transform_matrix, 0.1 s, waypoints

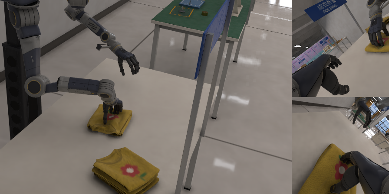R 448 -82 27, 1 -3 -100, -14 99 -3, 86, tips 15 -4 124, 21 97 125, 4 98 125, -13 97 122, -28 98 106. L 390 238 112, 44 -17 -88, -83 30 -47, 70, tips 15 -4 124, 21 -90 126, 4 -89 125, -12 -89 122, -28 -90 109. Base. Camera 1128 -1479 1051, -29 81 -50, 91 40 11
right matrix: -0.990 -0.140 0.012 0.448 -0.140 0.990 -0.027 -0.082 -0.008 -0.028 -1.000 0.027; gripper: 0.086; thumb: 0.015 -0.004 0.124; index: 0.021 0.097 0.125; middle: 0.004 0.098 0.125; ring: -0.013 0.097 0.122; little: -0.028 0.098 0.106
left matrix: -0.349 -0.830 0.435 0.390 -0.937 0.303 -0.174 0.238 0.013 -0.469 -0.883 0.112; gripper: 0.070; thumb: 0.015 -0.004 0.124; index: 0.021 -0.090 0.126; middle: 0.004 -0.089 0.125; ring: -0.012 -0.089 0.122; little: -0.028 -0.090 0.109
base: 0.000 0.000 0.000

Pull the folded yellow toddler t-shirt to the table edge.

right matrix: -0.992 -0.127 0.015 0.448 -0.128 0.992 -0.023 -0.082 -0.012 -0.024 -1.000 0.020; gripper: 0.085; thumb: 0.015 -0.003 0.124; index: 0.021 0.096 0.125; middle: 0.004 0.097 0.125
left matrix: -0.349 -0.830 0.435 0.390 -0.937 0.303 -0.175 0.238 0.013 -0.468 -0.883 0.112; middle: 0.004 -0.090 0.125; ring: -0.012 -0.090 0.122; little: -0.028 -0.091 0.108
